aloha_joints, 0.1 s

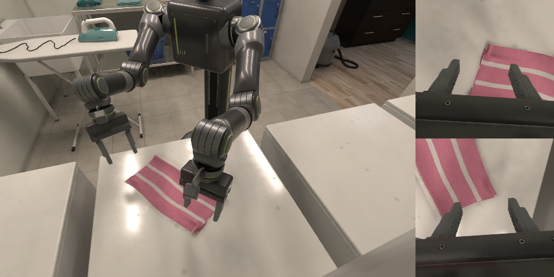R joints 71 -9 48 21 -94 -34, 701 68 115, 19 36 -91, 88 -47 0, 67. L joints 63 28 51 22 -101 -1, 734 372 112, 25 1 -97, 4 -100 0, 72. Torso joints 652. Camera 929 494 595, -62 -33 -71, -48 88 0
[1.094, 0.488, 0.888, 0.391, -1.757, -0.010, 0.65, 1.233, -0.153, 0.837, 0.367, -1.647, -0.594, 0.61, 0.652]

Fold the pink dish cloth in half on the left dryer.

[1.093, 0.496, 0.923, 0.401, -1.791, -0.001, 1.00, 1.226, -0.143, 0.888, 0.373, -1.694, -0.586, 0.97, 0.652]
